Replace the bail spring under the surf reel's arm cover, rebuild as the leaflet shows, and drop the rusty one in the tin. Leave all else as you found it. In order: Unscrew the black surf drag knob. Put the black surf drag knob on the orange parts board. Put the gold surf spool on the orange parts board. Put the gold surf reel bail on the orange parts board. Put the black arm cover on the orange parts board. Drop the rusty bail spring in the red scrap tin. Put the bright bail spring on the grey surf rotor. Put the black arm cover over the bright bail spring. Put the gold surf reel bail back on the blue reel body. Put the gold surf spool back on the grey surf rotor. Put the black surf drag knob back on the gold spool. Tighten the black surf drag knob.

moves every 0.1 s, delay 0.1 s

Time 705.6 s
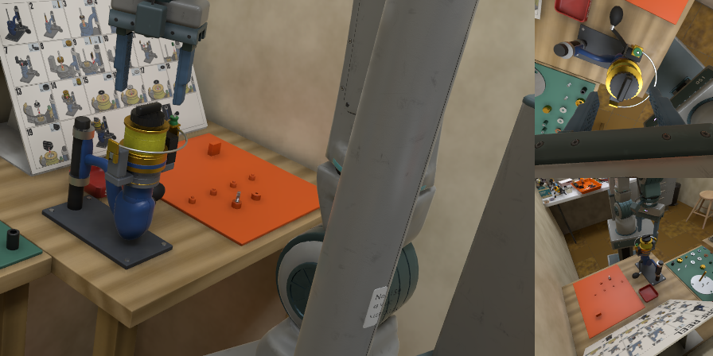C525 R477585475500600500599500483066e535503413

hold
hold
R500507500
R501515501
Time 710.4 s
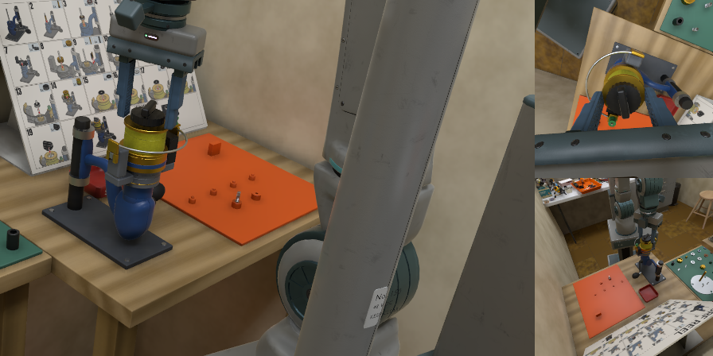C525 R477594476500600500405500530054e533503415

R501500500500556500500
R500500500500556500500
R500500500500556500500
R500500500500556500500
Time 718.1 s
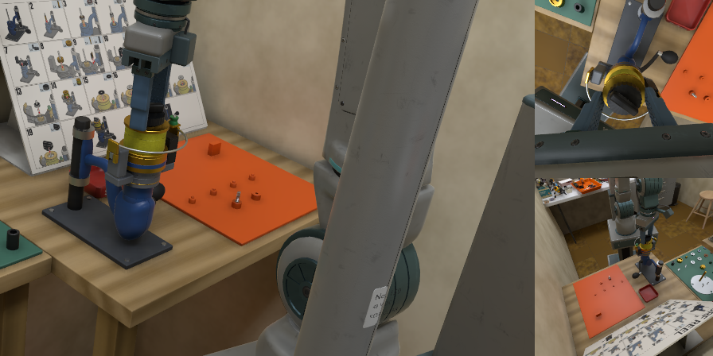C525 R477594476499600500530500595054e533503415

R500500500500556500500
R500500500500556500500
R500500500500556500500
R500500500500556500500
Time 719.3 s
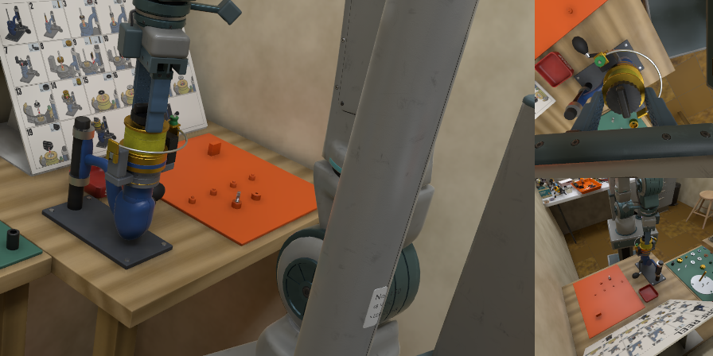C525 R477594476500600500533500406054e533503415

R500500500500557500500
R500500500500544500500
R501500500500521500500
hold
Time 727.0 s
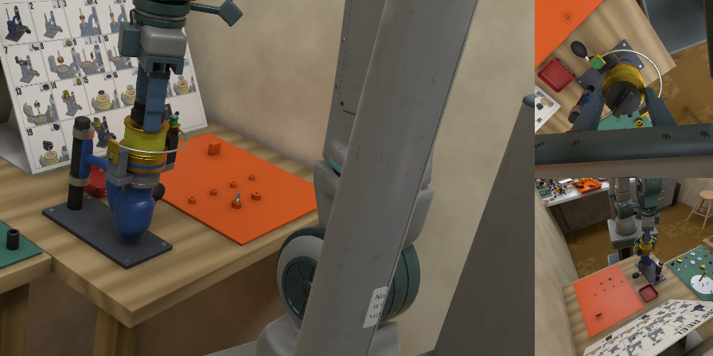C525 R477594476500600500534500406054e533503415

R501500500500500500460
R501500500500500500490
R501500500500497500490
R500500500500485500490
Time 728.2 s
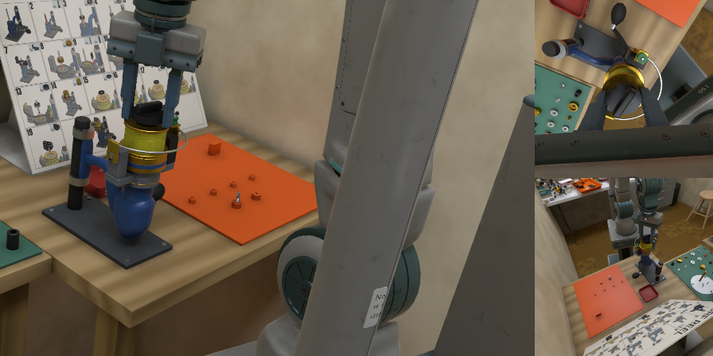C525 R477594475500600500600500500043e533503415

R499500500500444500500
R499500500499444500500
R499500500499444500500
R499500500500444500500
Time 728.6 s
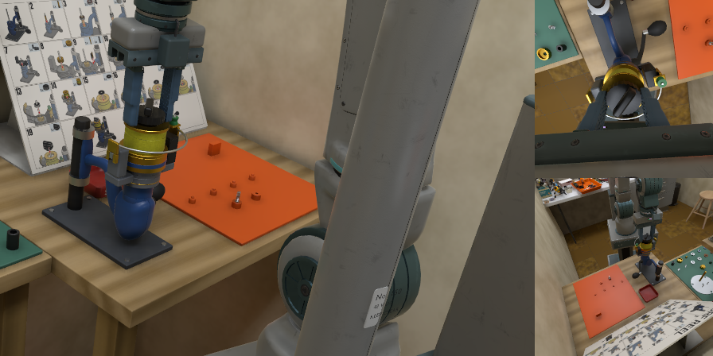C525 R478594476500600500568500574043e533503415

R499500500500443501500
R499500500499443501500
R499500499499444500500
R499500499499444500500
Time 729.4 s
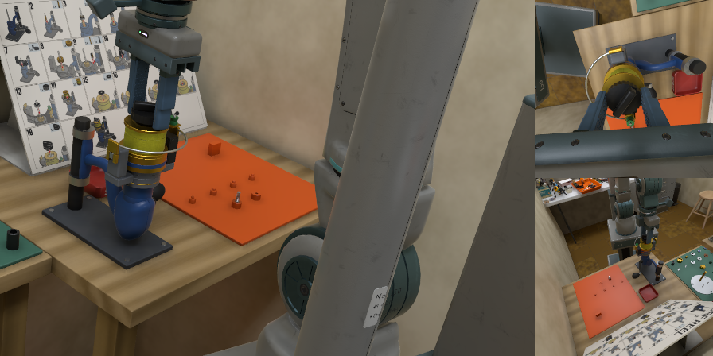C525 R478594476499600501420499560043e533503415

R499500498499445500500
R500500498499452500500
R500500498500462500500
R500499499500479500500
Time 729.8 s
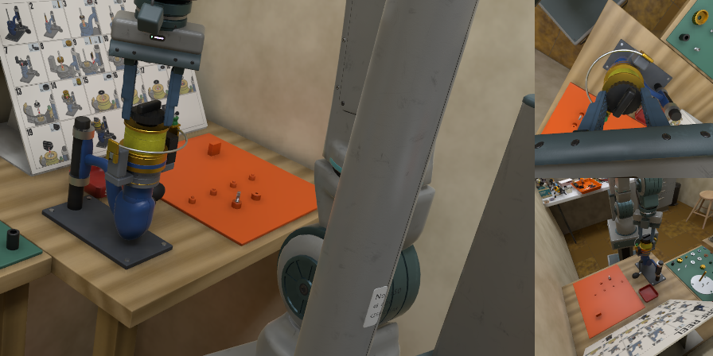C525 R477594476499600500401499486043e533503415

R500497499500493500500
hold
hold
hold
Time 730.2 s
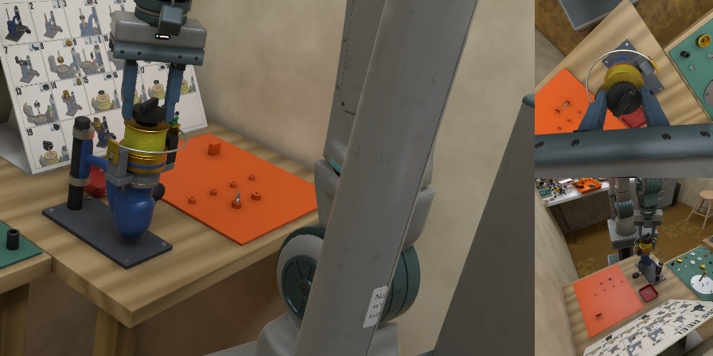C525 R477593476499600501405500467043e533503415

R500492499
R500483500
R501475506500505500500
R502475516500510500500
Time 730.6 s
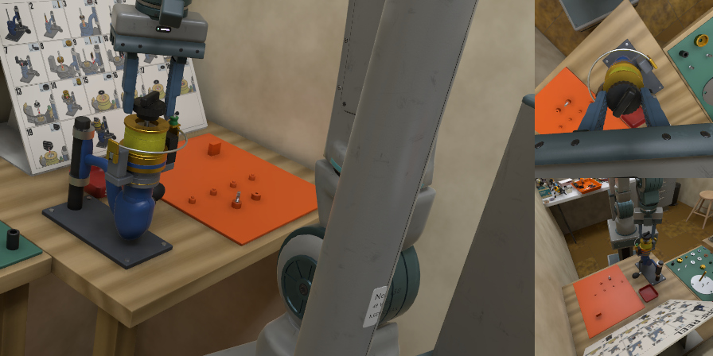C525 R477590476499600501405499468043e534503414

R504487533499514500500
R505503547499516500500
R506515553500518500500
R506521552501519500500e475509532
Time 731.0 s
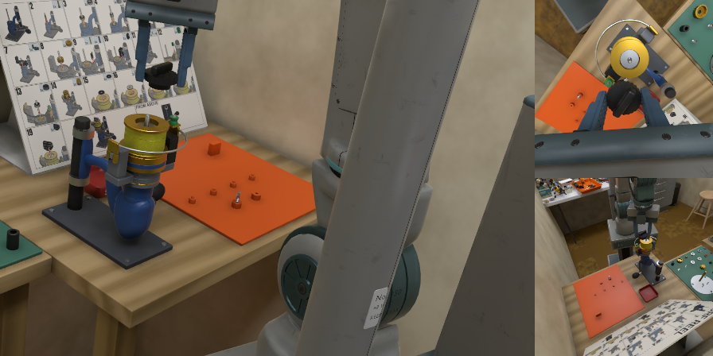C525 R479584488499600500401499486043e530504420

R506526549501519500500
R505532546501519500500
R505539541501519500500
R504544535501519500500
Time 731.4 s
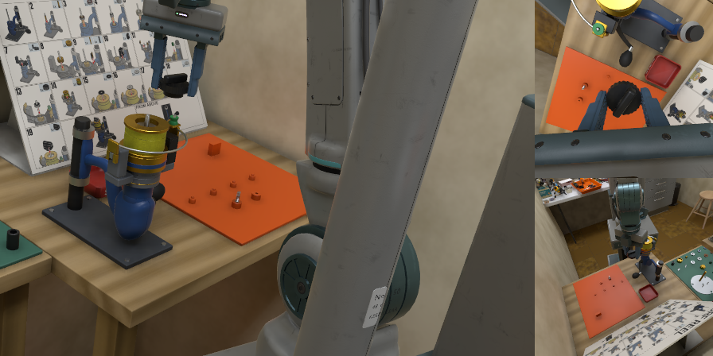C525 R483595510499600500401499514043e521509435

R503549527501519500500
R502552520501519500500
R501553513501518500500
R501551508501517500500
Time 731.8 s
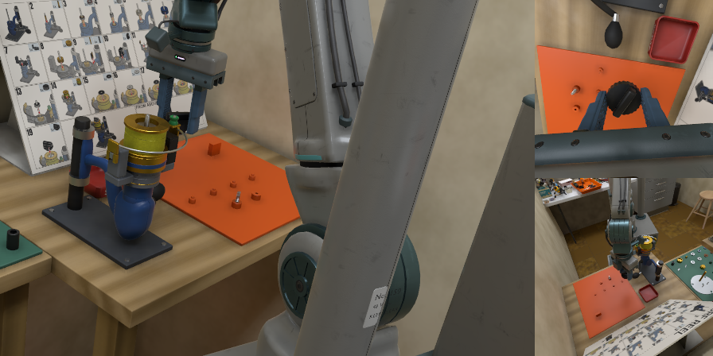C525 R484616522499600500409499541043e513516449

R501541504500513500500e484515515
R500528502500509500500
R499516500500505500500
R500507499
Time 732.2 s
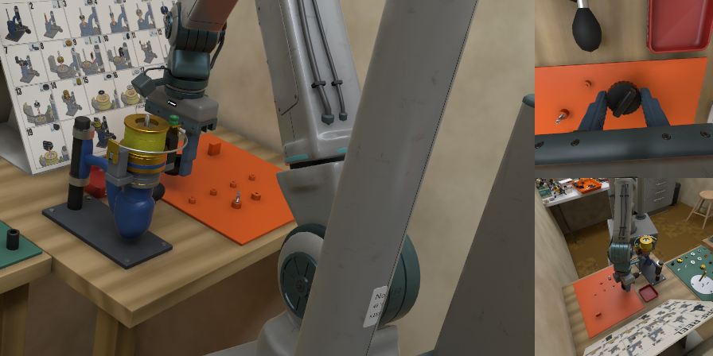C525 R485634524500600500419500559043e507523456

hold
R500500500
hold
hold
R501504500
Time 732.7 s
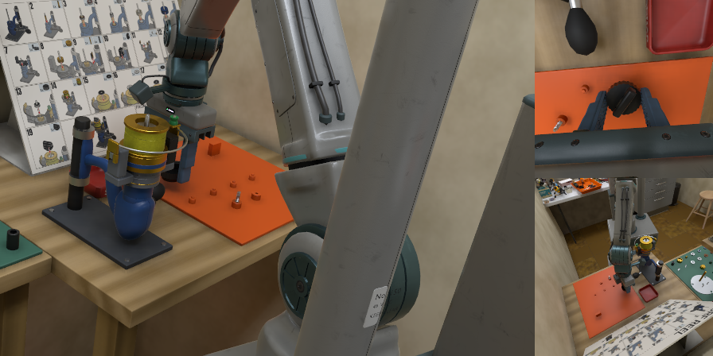C525 R485635524500600500420499560043e506524457

R502507501
R502509501501500500500
R501508501
R500505500
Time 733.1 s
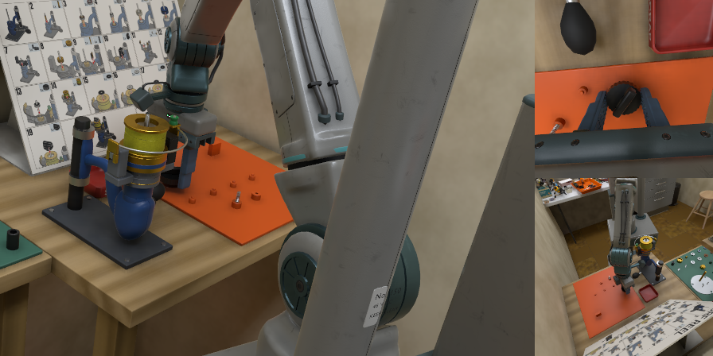C525 R485639525500600501420499560043e506524458

R500503500
hold
hold
hold
R500500500500500500514
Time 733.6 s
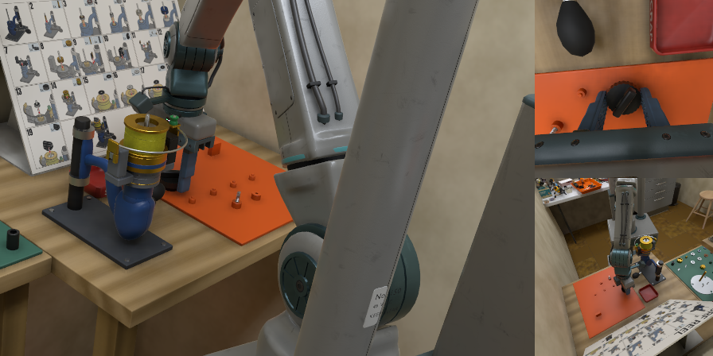C525 R485640525500600501420499560043e505525459

hold
hold
hold
R500495500
R500487500
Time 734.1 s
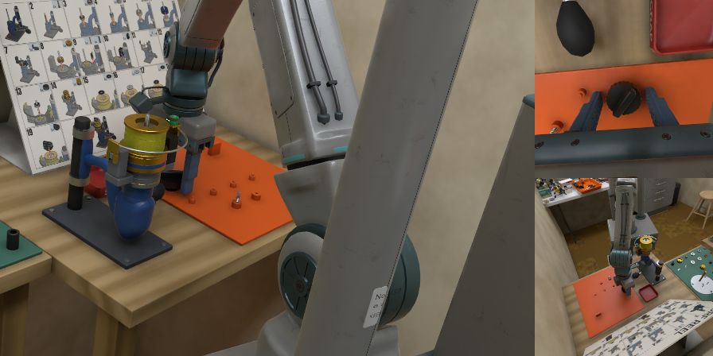C525 R485640525500600501420499560057e505525459

R501476499500502500500
R500466498500506500500
R499457494500511500500
R498450488500514500500
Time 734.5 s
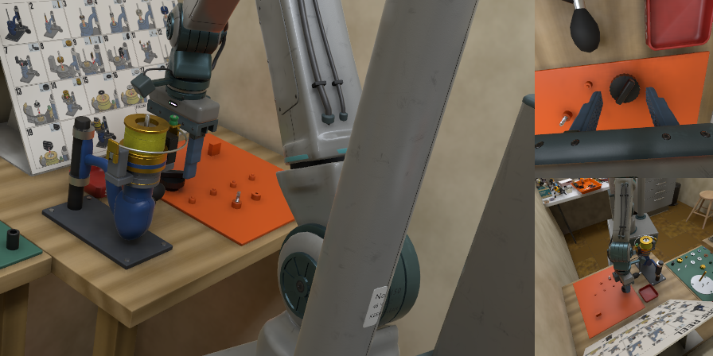C525 R485630524500600501422499563057e508521455

R498448480499516500503
R497450473499517500500
R497454467500518500505
R496458462500518500500
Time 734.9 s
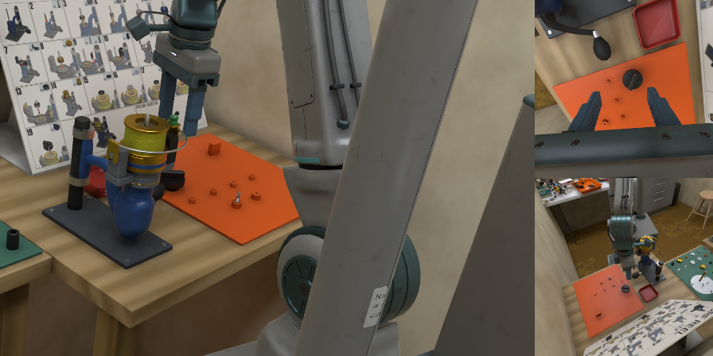C525 R484609516499600501439499579060e513513441

R495461459499517500504
R494465456499517500500
R494469453499517500504
R494473450499517500500
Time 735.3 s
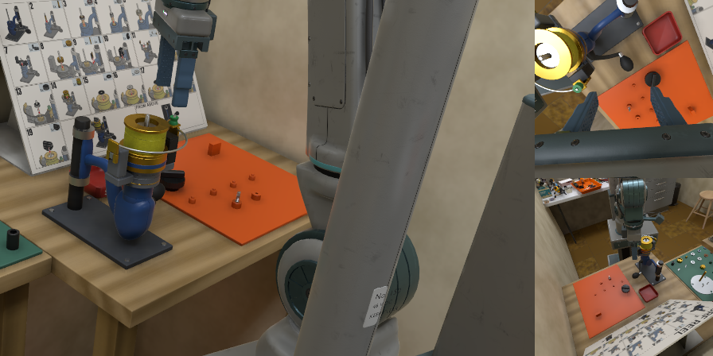C525 R481592499499600501462499592068e523506425

R494485453499516500500
R494502459499515500500
R496518471499512499500
R498527485500509499500
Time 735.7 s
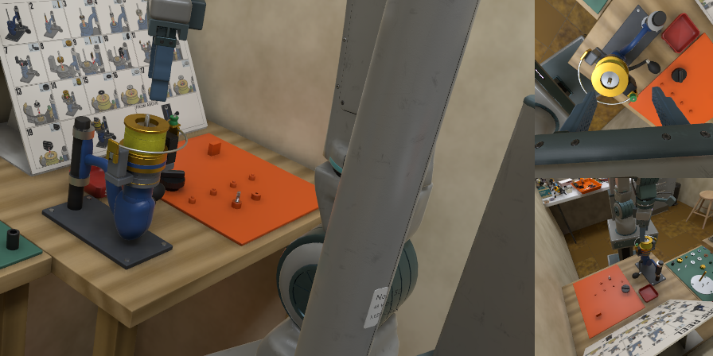C525 R478585479499600501485499599072e534503415

R499528495500506500500
R500525499
R500519500
R500511500
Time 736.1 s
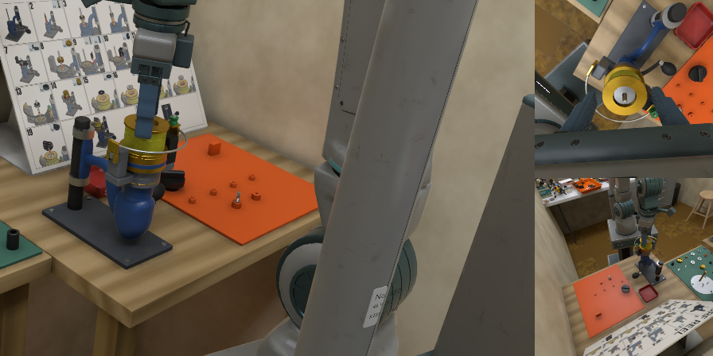C525 R477596475500600501494499600072e532503415

R500504500
hold
hold
R500500501500500500460
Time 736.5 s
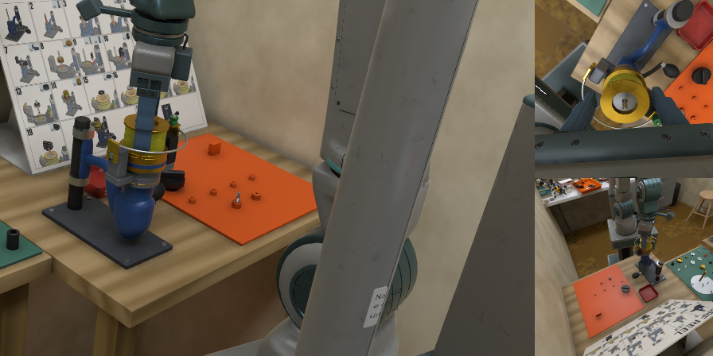C525 R477599475500600501494499600072e531503416

R500500500500500500460
R500500500500500500460
R500500500500500500490
R500500500500500500490
R500500500500500500490
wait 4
R500491500
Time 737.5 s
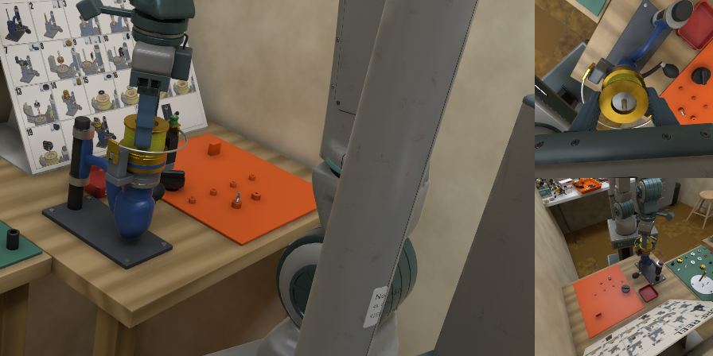C525 R477599476500600501494499600057e531503416

R500481500
R500470500
R500463500
R500458500500501500500
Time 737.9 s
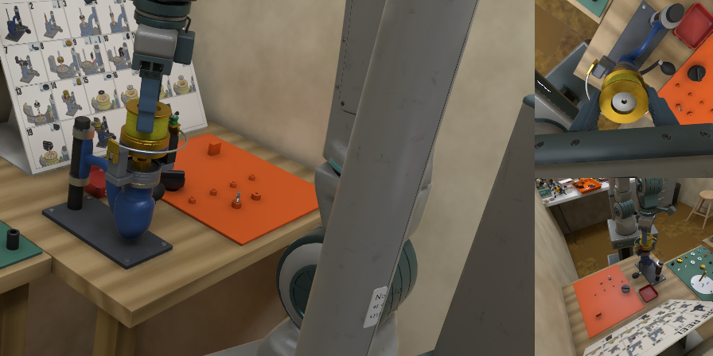C525 R477592476499600501494499600057e534503415

R500460503
R498471516499503500500
R496485530499504500500
R494504541500505500500
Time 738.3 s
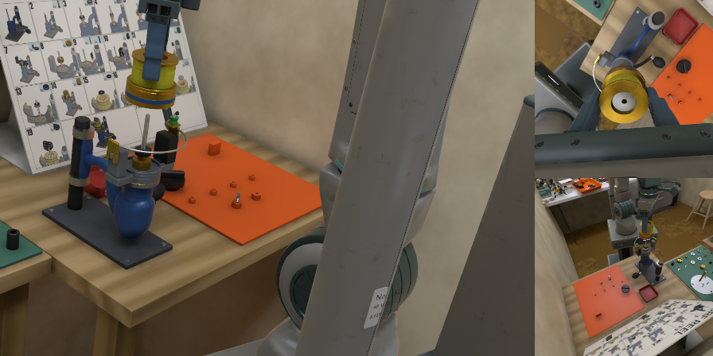C525 R477576478499600501496499600057e536503413

R493518547501506500500
R493528548501507500500e461511528
R494532547500507500500e462513529
R493533546501506500500
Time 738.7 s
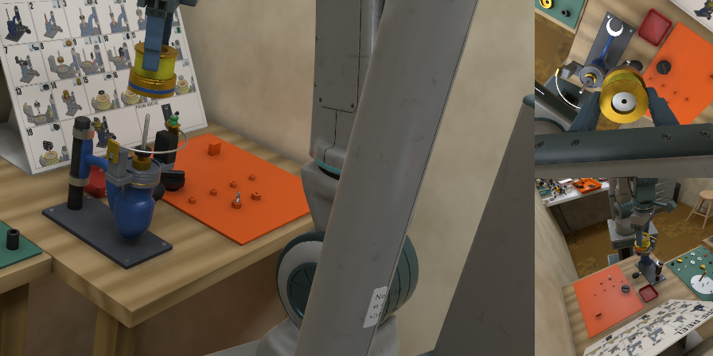C525 R475582497500600500505500600057e522506425

R494534547501506500500
R494535545501506500500
R494536544501506500500
R494538542501507500500
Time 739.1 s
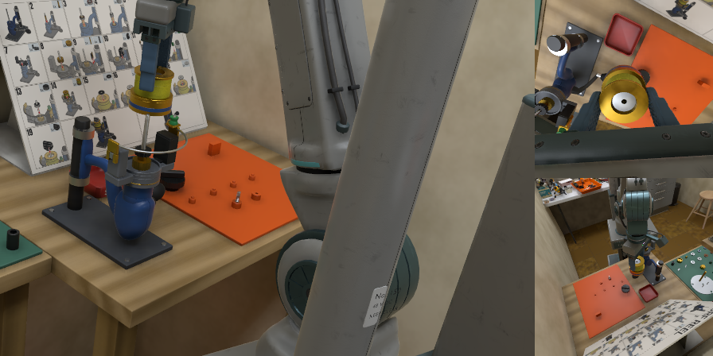C525 R473597517500600500514500599057e508514440

R494540540501507501500
R495543534501506501500
R496543528501506500500
R497537517500505500500
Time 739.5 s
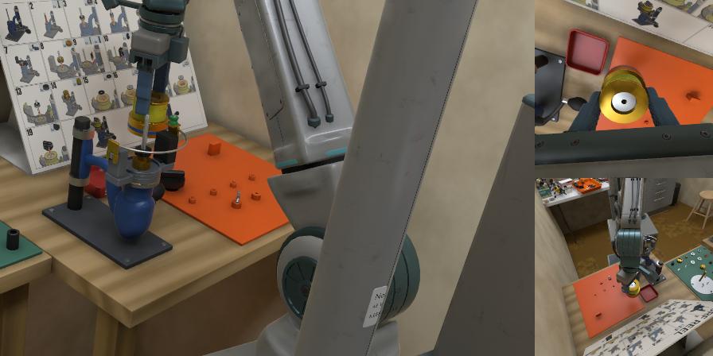C525 R472614534500600501523499597057e499526455

R498528508500503500500
R499516502
R499508500
R500502500
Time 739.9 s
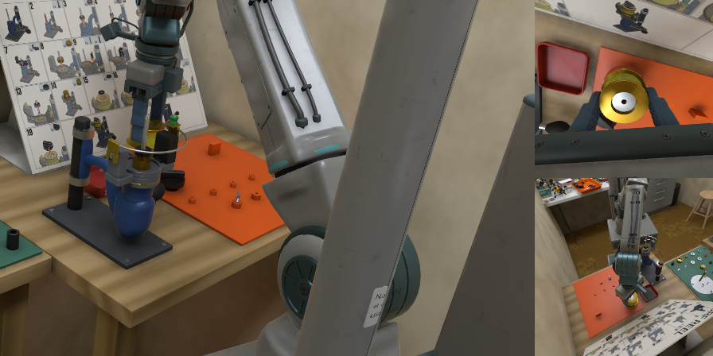C525 R471627539500600500528499596057e496533462

hold
hold
hold
R501503500
R501507499500501501500
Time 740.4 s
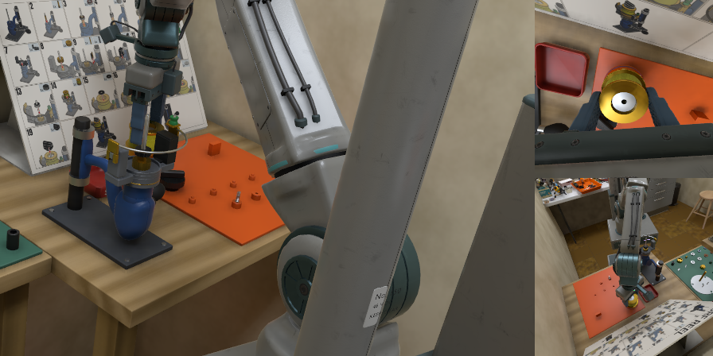C525 R471627539500600501528499596057e496533462

R500509499
R500507500
R500505500
hold
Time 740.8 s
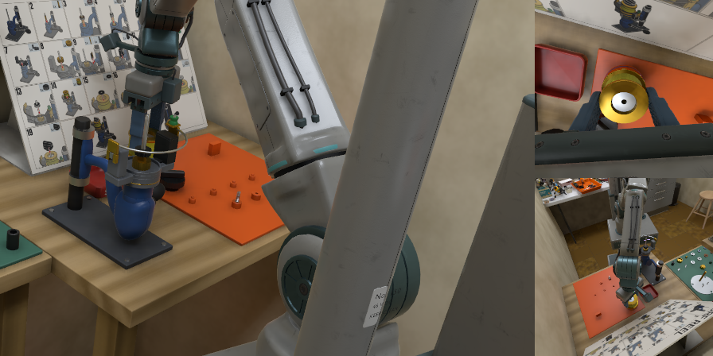C525 R471631539499600501529500596057e496534463

R500500500
hold
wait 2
R500500500500500500515
hold
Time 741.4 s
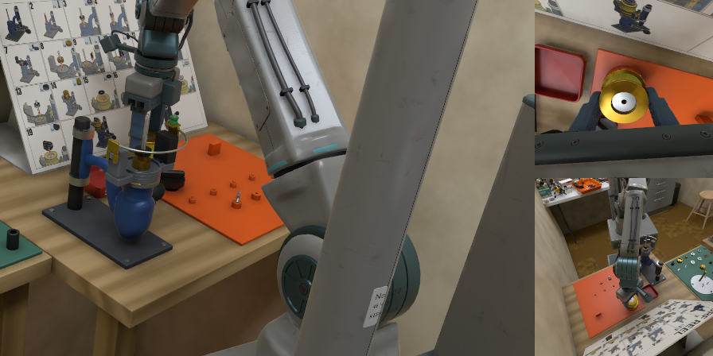C525 R471631539499600501529500596063e496534463

hold
hold
R500495500
R500487500e499496494
R501476498
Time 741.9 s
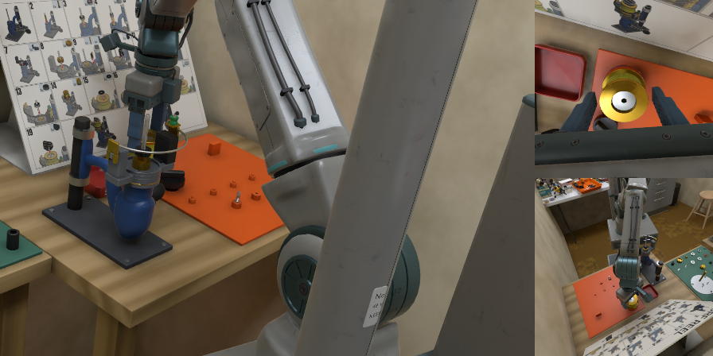C525 R471630539499600500529500596072e496534463

R500466495500502500500
R500459487500505500500
R500458475500506500500
R500462463500506500488
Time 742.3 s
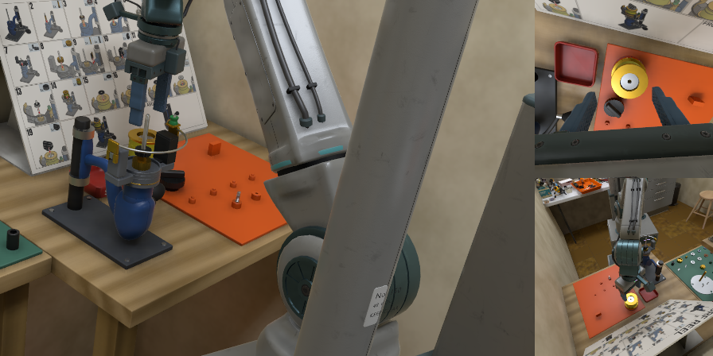C525 R471615535499600501534500594072e497528457

R501468455500506500500
R501475450500507500486
R500480447499507500500
R500484445499506499486
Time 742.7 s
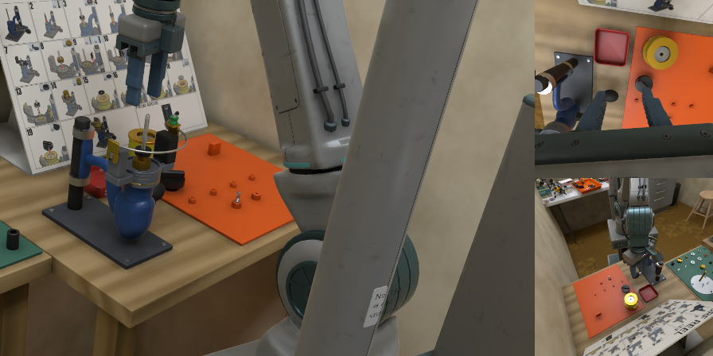C525 R470602515499600502542499591046e504516441

R500487445499506499500
R500490444499507500486
R500492444499507500500
R500493445500506500500
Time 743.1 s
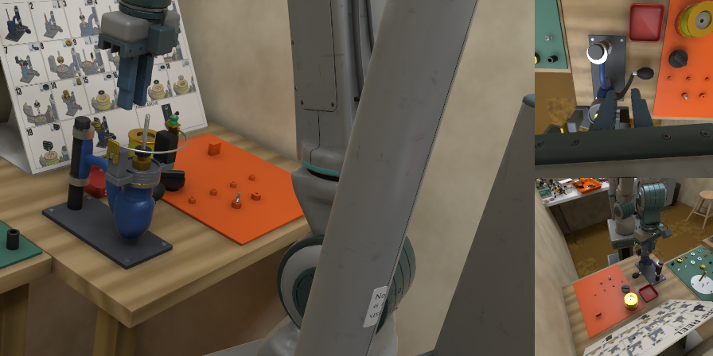C525 R469597491499600501551500586018e515507425

R499493446500506500500
R500494453499506500500
R500496465499504499500
R500497478499502499500
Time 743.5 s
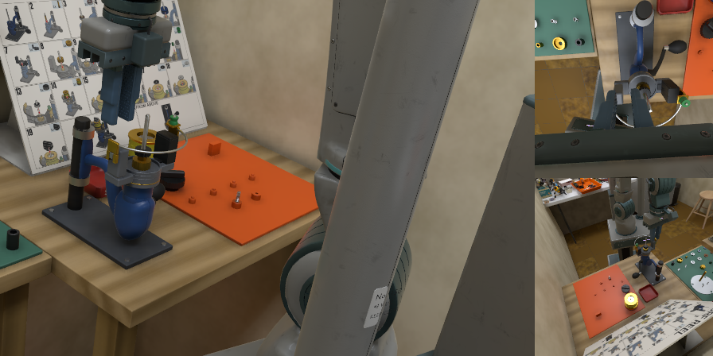C525 R468594470499600501559500581018e529503415

R499498489499501500500
R500500495
hold
hold
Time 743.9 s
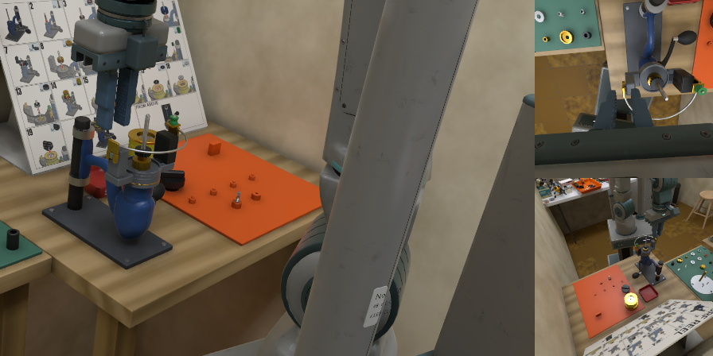C525 R468594465499600500560500580018e532503414

hold
R500506500
R500512500
R499515501
R500514500
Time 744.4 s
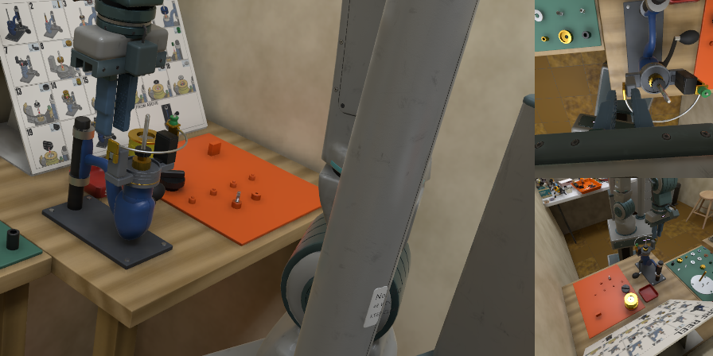C525 R468596465499600500560500580018e531503414

R500510500
R500505500
hold
hold
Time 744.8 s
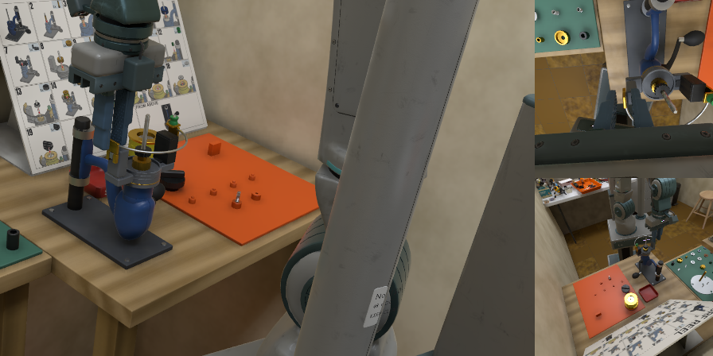C525 R468600466499600500560500580018e529503415

R501500500500501500482
hold
hold
R500500500
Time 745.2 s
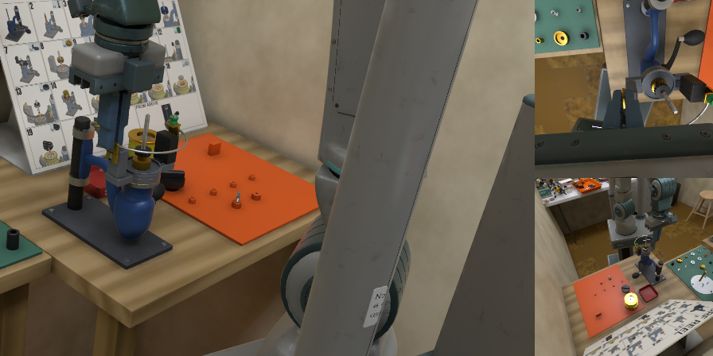C525 R468601466499600500560500580004e529503415

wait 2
R500498500
R500497500
R500496500
R500494500
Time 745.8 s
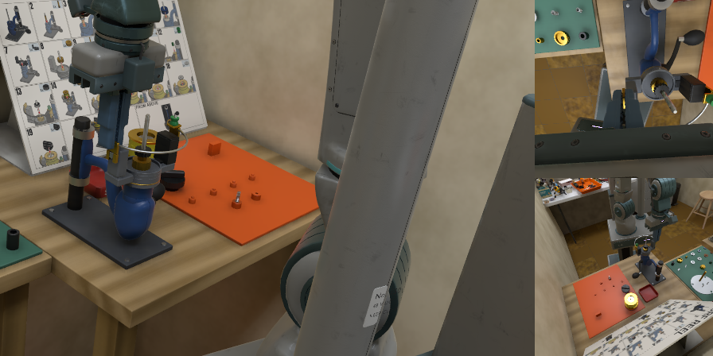C525 R468600466499600500560501580003e529503415

R500488500
R500482501500499500500
R502474505500493500500
R505469512500487500500
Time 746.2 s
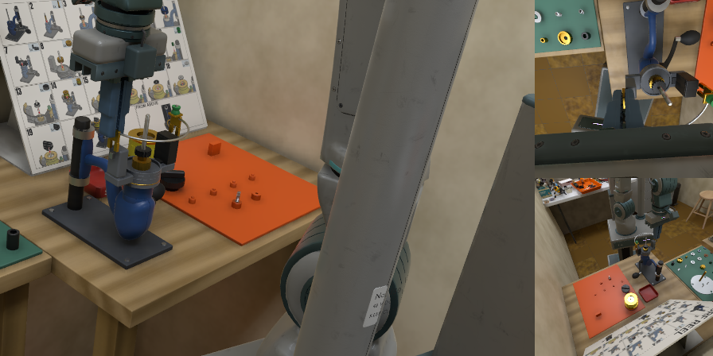C525 R468595466499600500560500580003e531503414

R510472525500484500500
R514479536500483500500
R516490543500482499500
R518497545500481499500
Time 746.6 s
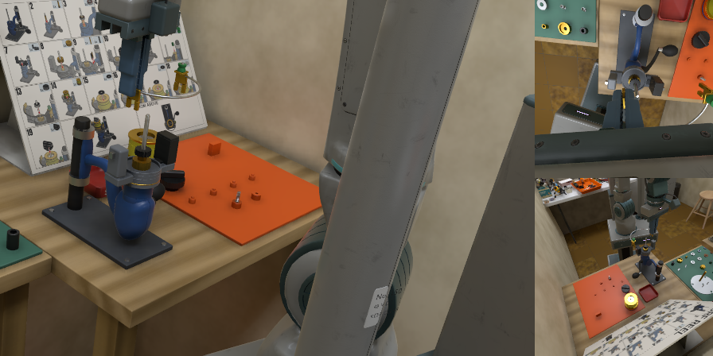C525 R472584475499600500541500591003e533503415

R518503546501481500500
R517507546501481500500
R517509545500481500500e476507519
R517511545500481500500e476509521
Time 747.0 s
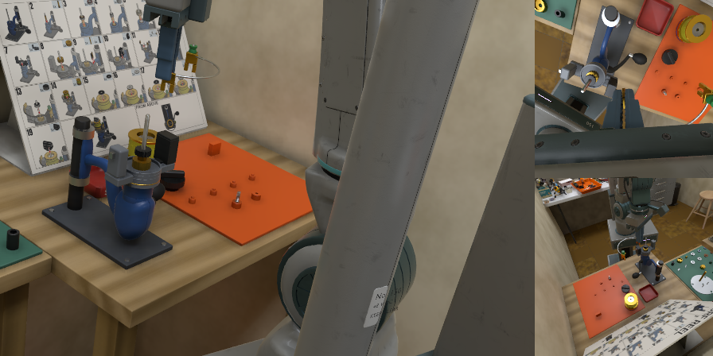C525 R480584495499600500513500599003e525505421

R517512544501481500500e478510524
R517513544501481500500
R517516543501481500500
R517519542500481500500
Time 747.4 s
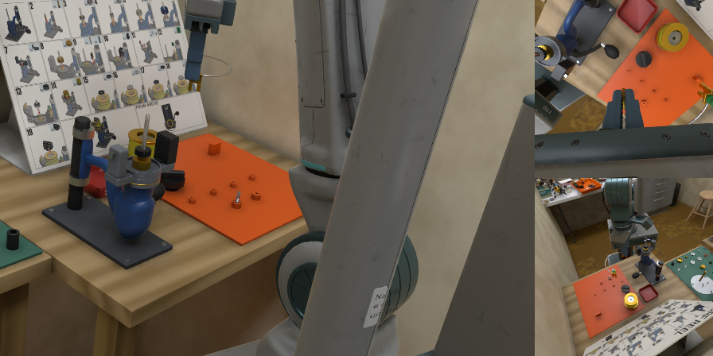C525 R488589514500600500485500599003e515509432

R515523540500482501500
R514527539501482501500
R513531535501481500500
R512534531501481500500
